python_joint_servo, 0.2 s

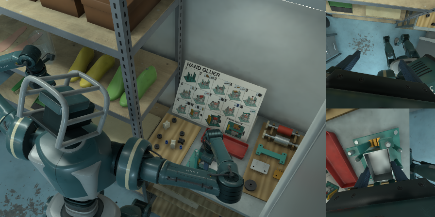R joints 42 96 -66 117 -97 67 -54, 307 -447 87, 0 0 -100, -98 21 0, 58. L joints 130 60 -75 129 -40 112 -118, 229 221 432, 0 0 -100, -34 -94 0, 110. Torso joints 385. Base. Camera -451 -490 1421, 59 20 -79, 29 -96 -2
right.servo_j([0.733, 1.674, -1.154, 2.043, -1.698, 1.161, -0.949])
right.gripper.move(0.058)
left.servo_j([2.267, 1.053, -1.310, 2.249, -0.698, 1.956, -2.063])
left.gripper.move(0.110)
torso.move(0.385)
base.move(0.000, 0.000, 0.000)

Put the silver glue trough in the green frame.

right.servo_j([0.724, 1.666, -1.160, 2.036, -1.708, 1.149, -0.946])
right.gripper.move(0.054)
